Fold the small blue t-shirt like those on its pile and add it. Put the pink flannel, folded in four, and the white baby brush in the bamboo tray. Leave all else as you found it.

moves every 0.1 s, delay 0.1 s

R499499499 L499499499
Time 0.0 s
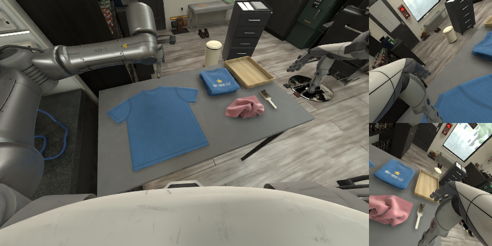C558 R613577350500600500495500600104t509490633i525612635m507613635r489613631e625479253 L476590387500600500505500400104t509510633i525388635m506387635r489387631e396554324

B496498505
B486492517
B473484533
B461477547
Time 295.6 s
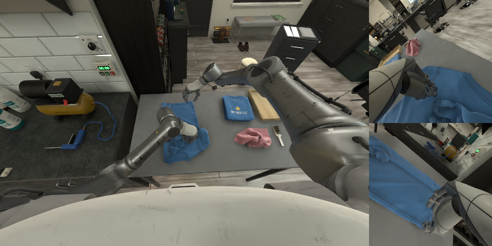C558 R515660399493600499401493485036t514525634i525576635m506577635r488577631e575569339 L511664324500600500400500503000t518455636i524447635m506449635r489448632e429640270

L501499498
Lt500499499i501498500r500497500
Lm500499500
hold
hold
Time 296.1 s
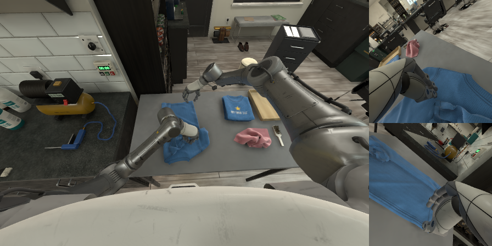C558 R516660399493600499401493485036t514525634i525576635m506577635r488577631e575569339 L512664324500600500400500504000t517457635i525447635m506445635r489445631e429640270

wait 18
Li501497500
hold
hold
Lt500498499
hold
hold
Lt501496499i500498500
Li500498500m500501500
hold
hold
hold
hold
hold
Lt501497499
Li501497500
hold
hold
hold
hold
hold
hold
hold
hold
L502495500500499500500m500499500
L504490500t500503499i501492501m500493500r500494500e499496510
L507487499500498500500t498513499i501482501m500484500r500489500e497493515
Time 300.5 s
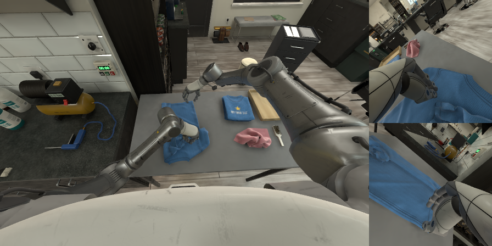C558 R516660399493600499401493485036t514525634i525576635m506577635r488577631e575569339 L513663324500600500400500503000t517458635i525447635m506445635r489444631e429640270

L510487499500497501500t497519500i501477501m500479501r500480500e500494515
L516488500500497501500t498515500i500482499m500486500e505493518
L521491500500498501500m500493500r500490500e506491523
L525493501500498501500e506488526
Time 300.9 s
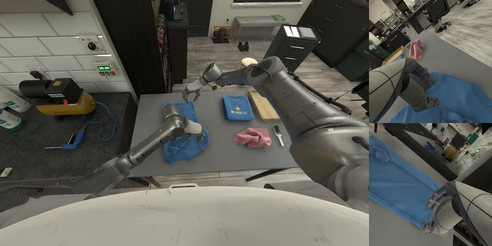C558 R516660399493600499401493485036t514525634i525576635m506577635r488577631e575570339 L518658325499600500400499500034t514475634i526424636m507425636r489425631e430638276

L526495501500498502500e508487527
L526497501500498502500e510486526
R500499498 L524500501500499502500t500499500i499501499e510487524
L522502500500499501500e508487523
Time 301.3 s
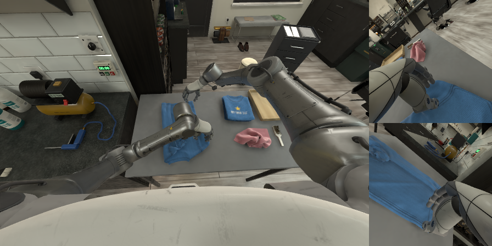C558 R515660399493600499401493485036t514525634i525576635m506577635r488577631e575570339 L529657325495600499400495497036t514476634i525423636m507424636r489423632e433633287

L519504500500499501500e507487520
L515504500501499501500e508491513
L511503500
L505502499500499500500
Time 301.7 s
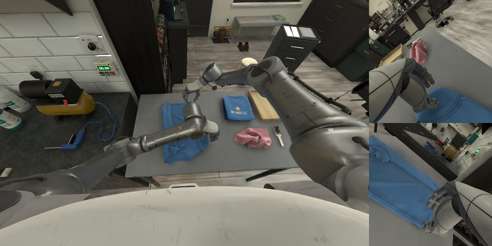C558 R516660399493600499401493485036t514525634i525576635m506577635r488577631e575570339 L536659326493600500400493496035t514475634i525424635m507424636r489423632e437628294

hold
hold
hold
R500502498 L499502499
R500505498 L499506499
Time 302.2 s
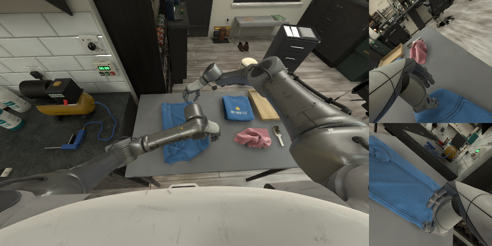C558 R516660399493600499401493485036t514525634i525576635m506577635r488577631e575570339 L537659326493600499400493495035t514475634i525424635m507424636r489423632e438628295

R500509498 L499510499
R500512498 L499513499
R501513498 L499514498
R501512498 L499513498
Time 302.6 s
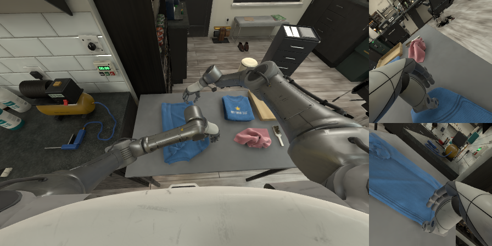C558 R516664399493600498401493485036t514525634i525576635m506577635r488577631e573574338 L537663326493600499400493495035t514475634i525424635m507424636r489423632e438629293

R500510497 L499511499
R500507498 L499508499
hold
hold
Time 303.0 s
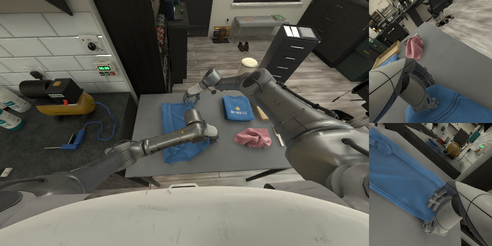C558 R516668399493600499401493485035t514525634i525576635m506577635r488577631e571579337 L537668326493600499400493495035t514475634i525424635m507424636r489423632e437630292

hold
R498501497t500500501i500499500m500498500r500498500 L498500499t500498500i500501500m500502500r500502500
R497502497t501504500i500496500m500495500r500495500 L497501499t501495500i500504500m500505500r500505500
R497502497r500495500 L497501499t501495500m500505500r500505500
